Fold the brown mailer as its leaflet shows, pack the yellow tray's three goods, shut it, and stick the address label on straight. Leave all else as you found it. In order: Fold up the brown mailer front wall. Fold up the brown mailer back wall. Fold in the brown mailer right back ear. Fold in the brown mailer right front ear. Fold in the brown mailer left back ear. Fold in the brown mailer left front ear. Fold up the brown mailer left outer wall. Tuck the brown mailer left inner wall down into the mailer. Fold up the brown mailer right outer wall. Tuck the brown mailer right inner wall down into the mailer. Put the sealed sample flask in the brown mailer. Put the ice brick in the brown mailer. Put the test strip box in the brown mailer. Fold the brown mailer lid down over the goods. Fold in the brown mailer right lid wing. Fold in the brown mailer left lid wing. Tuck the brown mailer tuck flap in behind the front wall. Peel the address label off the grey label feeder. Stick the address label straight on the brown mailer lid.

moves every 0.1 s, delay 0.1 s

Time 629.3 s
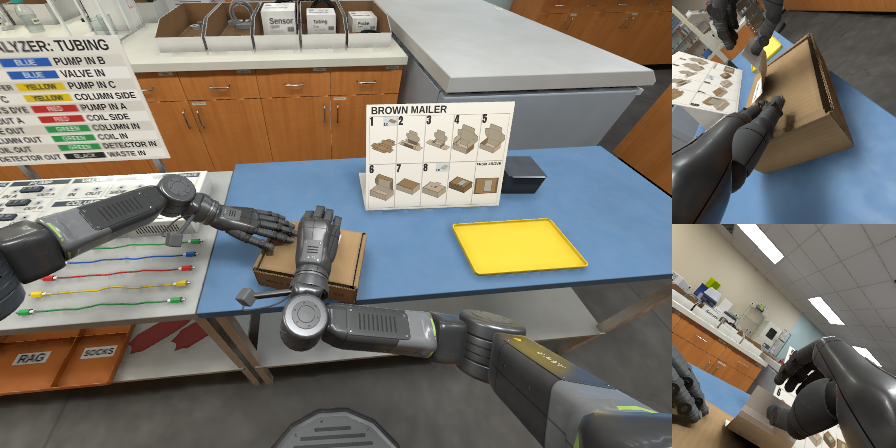C547 R490609349509555583505417555024t515526625i522565626m504565625r487565622l473567609e563614290 L451637356518598503402518493030t555396575i527356597m504347602r482355598l460377585e390568290 E497546

R500505495502500500500
R500505496502500500500
R500506496502500500500e501500500
R500506496502500500500
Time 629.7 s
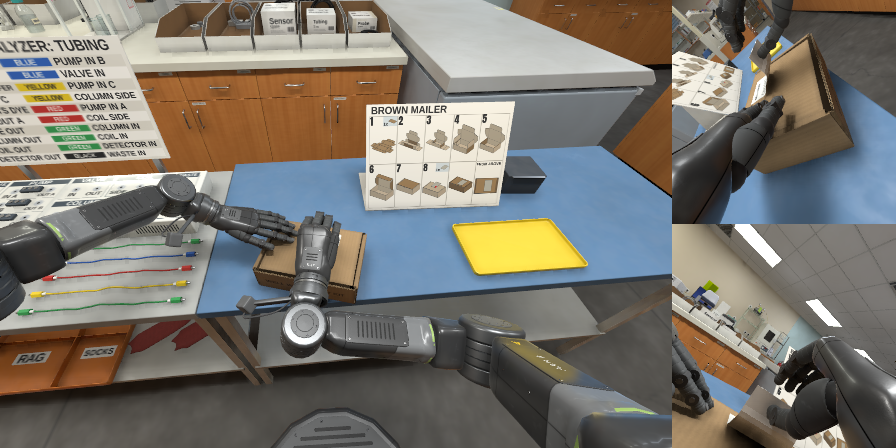C547 R489611348509553584505415553024t515526625i522565626m504565625r487565622l473567609e563614289 L451637356518598503402518493030t555396575i527356597m504347602r482355598l460377585e390568290 E497546

R501505496502500500500
R501504497
R501503497501500500500
hold
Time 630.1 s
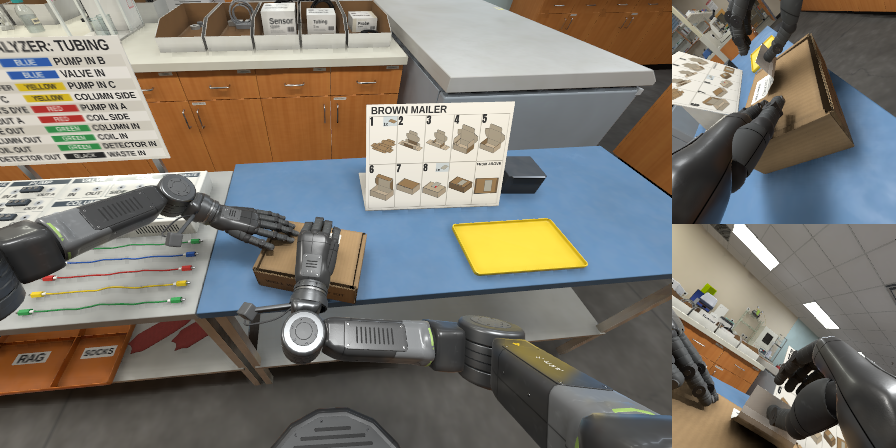C547 R489613347509551585505414551024t515526625i522565626m504565625r487565622l473567609e563615289 L451637356518598503402518493030t555396575i527356597m504347602r482355598l460377585e390568290 E497546

hold
hold
L501496500500501501500
L502492501500502502500
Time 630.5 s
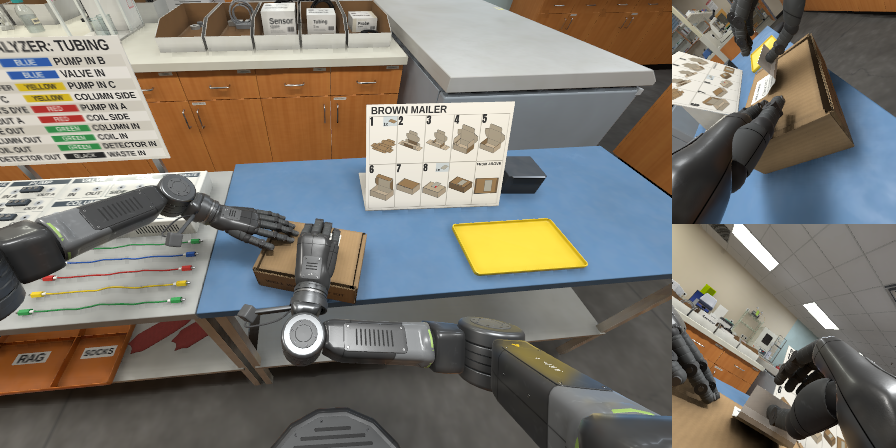C547 R489614346509551586505414551024t515526625i522565626m504565625r487565622l473567609e563615288 L451637356518598502402518493030t555396575i527356597m504347602r482355598l460377585e390568291 E497546

L505488503499503503500
Rt499501500 L508487505499505503500m500499499
L512490506500506502500
L515494507500506501500
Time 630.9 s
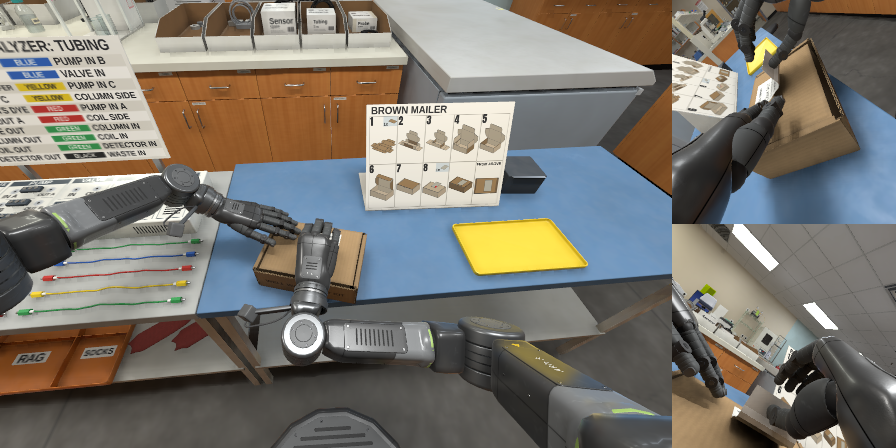C547 R489614346509551586505414551023t515527625i522565626m504565625r487565622l473567609e563615288 L453633358515599501401515499029t555396575i527356597m504347603r482355598l460377585e393565294 E497546

L518497506500506500500
L519498505500505500500
L520498502500505500500
Rt499499500 L519498501500504500500
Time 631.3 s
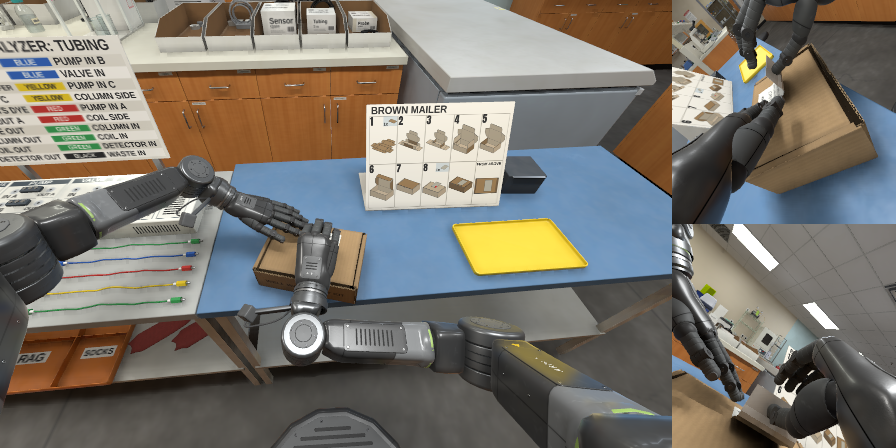C547 R489614346509551586505414551023t515527625i522565626m504565625r487565622l473567609e563615288 L460632360515599499401515506030t555396575i527356597m504347602r482355598l460377585e400566298 E497546

L519500500500504500500e514499509
L518503500500504500500
L514505500
Rt499499499 L509506498
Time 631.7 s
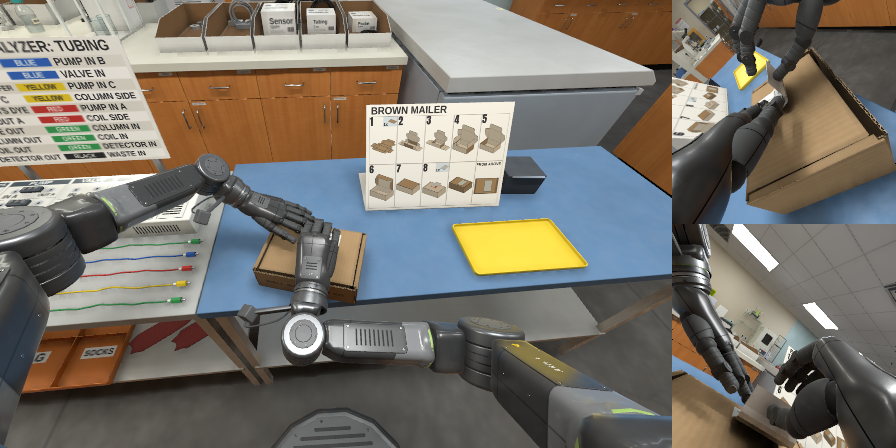C547 R489614346509551586505414551024t515527625i522565626m504565625r487565622l473567609e563615288 L466634360515599498402515511030t555396575i527356597m504347602r482355598l460377585e405567302 E497546

L503505499
R500499499 L502503498
hold
L501501499
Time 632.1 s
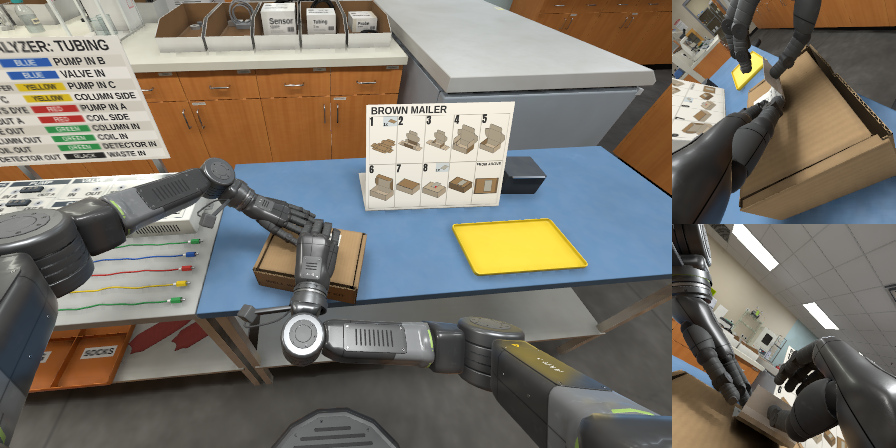C547 R489614346509551586505414551024t514526624i522565626m504565625r487565622l473567609e563615288 L467635360515599498402515511030t555396575i527356597m504347602r482355598l460377585e406568302 E497546

L501501499
Rt500501501 L501501499
Rt501501501
L501500499
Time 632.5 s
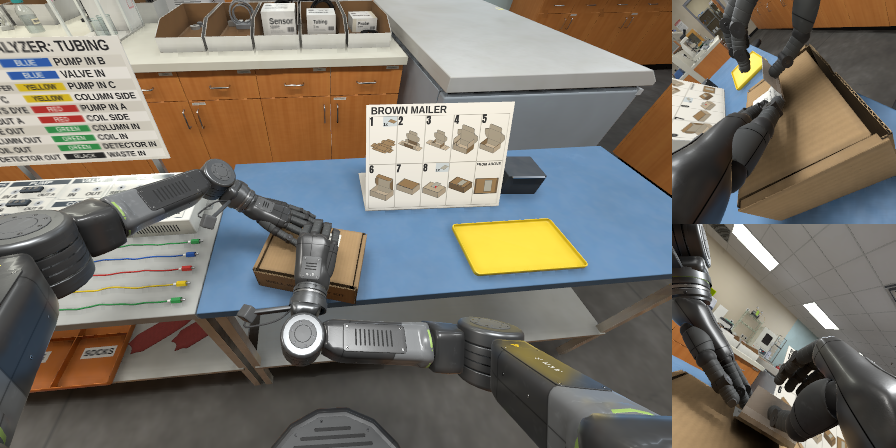C547 R489614346509551586505414551024t514526624i522565626m504565625r487565622l473567609e563615288 L467636360515599498402515511030t555396575i527356597m504346601r482355598l460377585e406569302 E497546

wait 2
Lm500501501
hold
L501500499
Rt501501500 Lm500501502
hold
Rt502500500 Lm500502502
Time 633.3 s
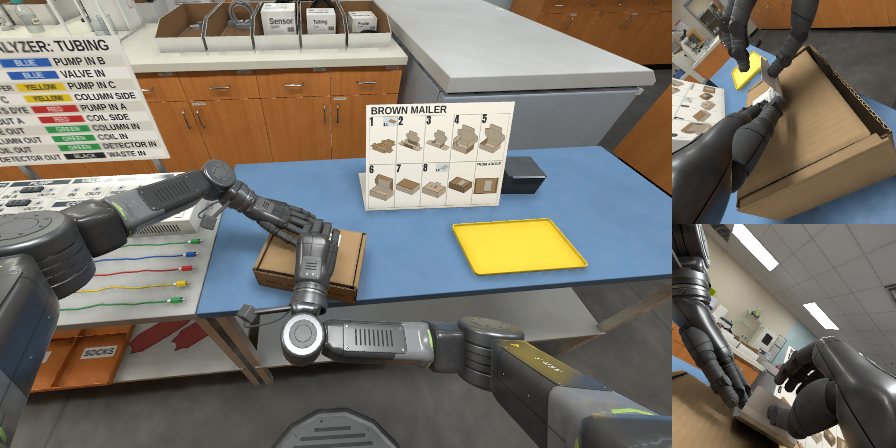C547 R489614346509551586505414551023t514527625i522565626m504565625r487565622l473567609e563615288 L467636360516599498402516511030t555396575i527356597m504346601r482355598l460377585e406569302 E497546

Lm500502502
hold
L500501499m500502502
L499503499
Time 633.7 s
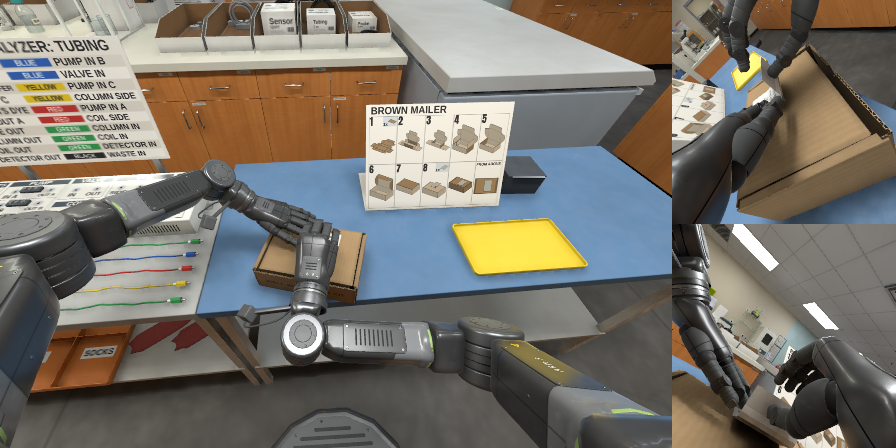C547 R489614346509551586505414551024t515527625i522565626m504565625r487565622l473567609e562615288 L467636360516599498402516511030t555396575i527356597m504346601r482355598l460377585e406569302 E497546

L499504499m500503503
L499504500i499503503
L499504500i499503503m501505505
L498504500i499502502
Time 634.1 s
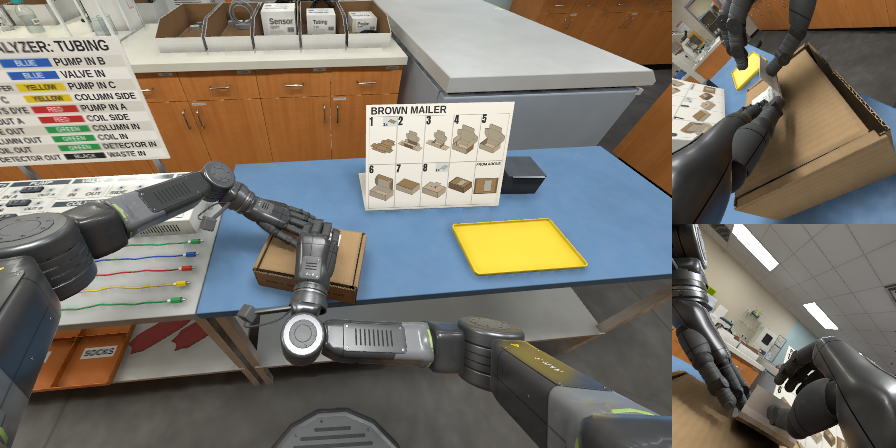C547 R489614347509551586505414551024t515527625i522565626m504565625r487565622l473567609e562615289 L467637360516599498402516511031t555396575i527356597m504345599r482355597l460377585e406570302 E497546

L498505499i500499498r501501501
Li500500499
L498505499500500503500m500507508
Lm500508510r500502503
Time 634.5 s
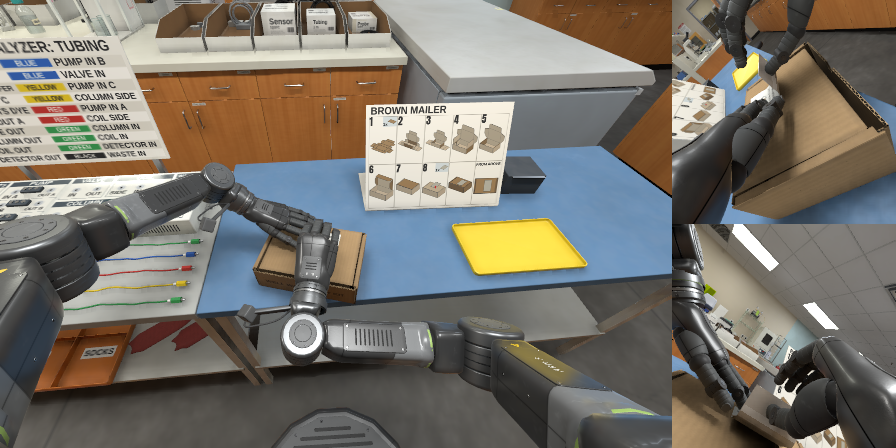C547 R489614347509551586505414551024t516527625i522565626m504565625r487565622l473567609e562615289 L467638361517598499402517511031t555396575i527356595m505344598r482354595l460377585e406570302 E497546

Rt500500499 L498505499
Lr500503504
Rt499499500 Lm500509510r500502503
Li500501502m500510511
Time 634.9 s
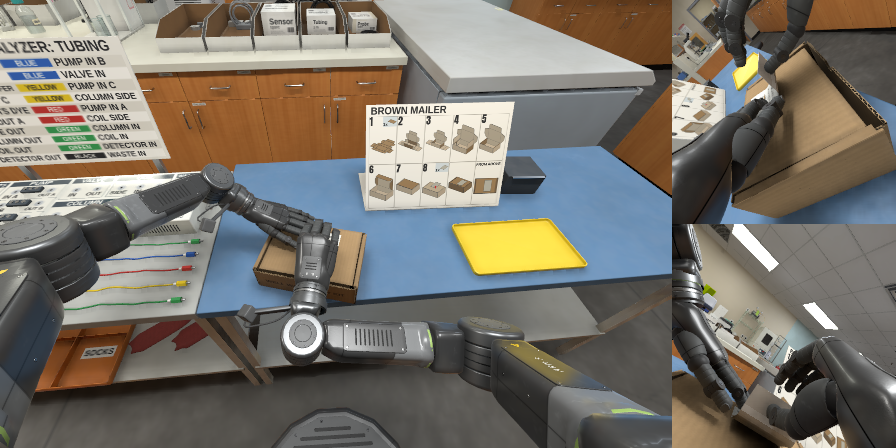C547 R489614347509551586505414551023t516527624i522565626m504565625r487565622l473567609e562615289 L467638361518598499402518511032t555396575i527356595m505343598r482353595l460377585e406571302 E497546

Lm500510512
Rt499500500 Lm500511512r500504504
Rt499501500 L498505499i500502502r500504504
L498506499500500504500i500502502m500513513
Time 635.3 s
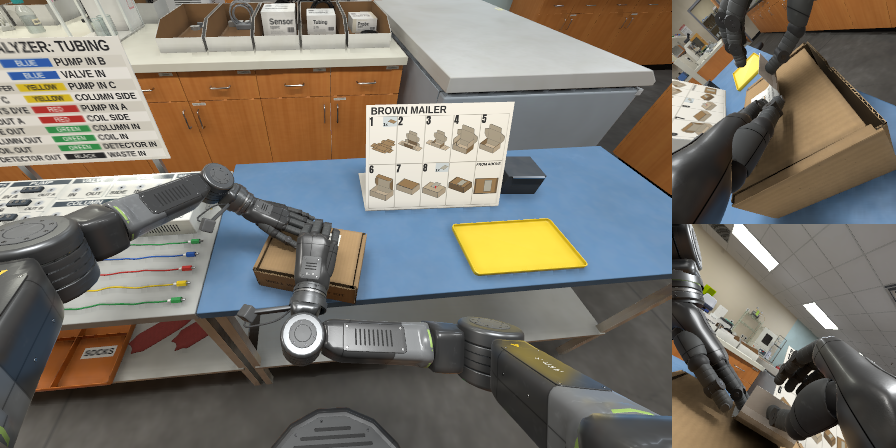C547 R489614347509551586505414551024t515526624i522565626m504565625r487565622l473567609e562615289 L467638361518598499402518511031t555396575i527356596m505344599r482354596l460377585e406571302 E497546

Li500502502m500512512r501504504
L497507499m500513513
Li500502503m500513513r501504504
hold
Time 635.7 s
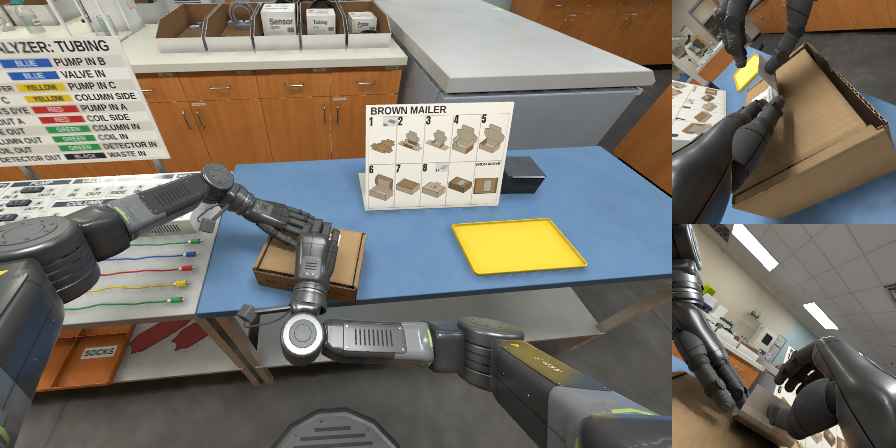C547 R489614347509551586505414551023t516527624i522565626m504565625r487565622l473567609e562615289 L467638361518598499402518512031t555396575i527356596m504344599r482355596l460377585e406571302 E497546

R501501499499500500500 Lm500514514r500505505
R500502497497500500500
R500503496496500500500t498500500 Li500501501m500514514r500505506
R499503495496500500500 Lm500515515r500504505
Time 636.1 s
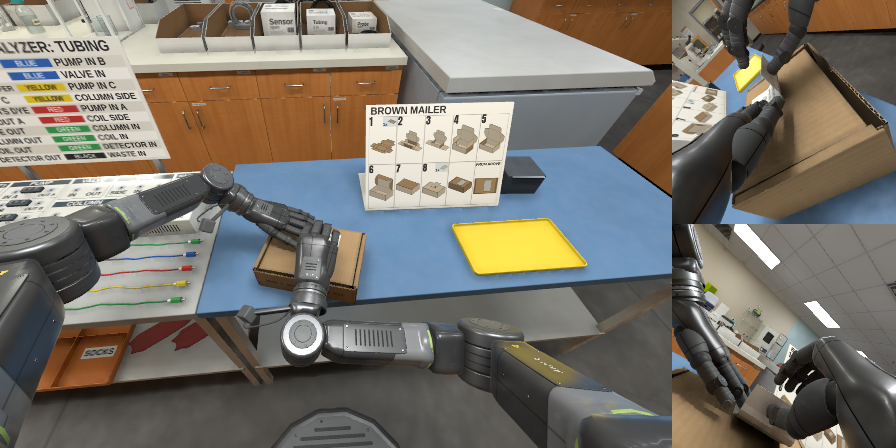C547 R488615346509553584505416553023t516527624i522565626m504565625r487565622l473567609e562615288 L467638361519598499402519512030t555396575i527356597m504345600r482355597l460377585e406571302 E497546

R499504496495500501500
R499503496495500501500 Lm500516516
R500503497495500501500t498499500
R500504497494500500500
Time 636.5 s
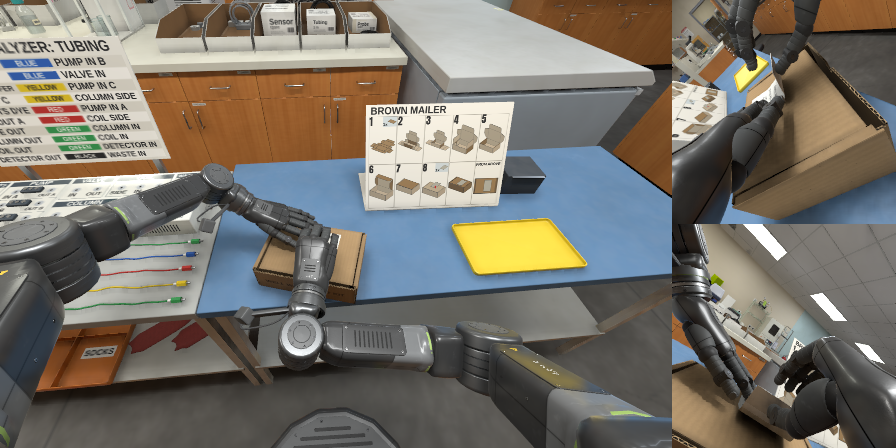C547 R488616344508559580506419559023t515527624i522565626m504565625r487565622l473567609e561616287 L467638361519598499402519512030t555396575i527357597m504345600r482355598l460377585e406571302 E497546

R500504497494500500500 Lm500517516r501504504
R499504497493500500500
R500503497493500501500
R500503498493500501500 Lm500517516
